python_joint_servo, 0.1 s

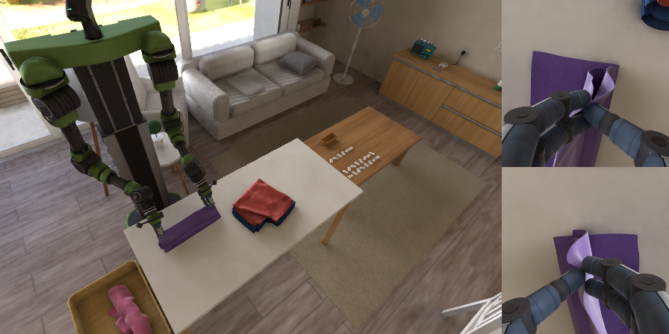R joints -24 -14 101 -34 -42 -136, 460 -108 867, 23 -2 -97, -97 6 -23, 0, tips 0 -10 145, 12 5 147, -12 5 147. L joints -10 -17 103 -22 -36 -152, 456 189 865, 23 2 -97, 97 10 23, 0, tips 0 7 143, 12 -4 146, -12 1 145. Torso joints 756. Base. Camera 1217 -205 2140, -49 45 -75, 62 78 5
right.servo_j([-0.426, -0.240, 1.754, -0.587, -0.739, -2.376])
right.gripper.move(0.000)
right.move_thumb(0.000, -0.010, 0.145)
right.move_index(0.012, 0.005, 0.147)
right.move_middle(-0.012, 0.005, 0.147)
left.servo_j([-0.178, -0.304, 1.801, -0.391, -0.626, -2.650])
left.gripper.move(0.000)
left.move_thumb(0.000, 0.007, 0.143)
left.move_index(0.012, -0.004, 0.146)
left.move_middle(-0.012, 0.001, 0.145)
torso.move(0.756)
base.move(0.000, 0.000, 0.000)

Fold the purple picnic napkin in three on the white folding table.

right.servo_j([-0.400, -0.204, 1.771, -0.510, -0.791, -2.467])
right.move_thumb(0.000, 0.005, 0.138)
right.move_index(0.012, -0.008, 0.141)
right.move_middle(-0.012, -0.007, 0.141)
left.servo_j([-0.171, -0.269, 1.818, -0.343, -0.697, -2.708])
left.move_thumb(0.000, -0.003, 0.138)
left.move_index(0.012, 0.006, 0.141)
left.move_middle(-0.012, 0.008, 0.141)
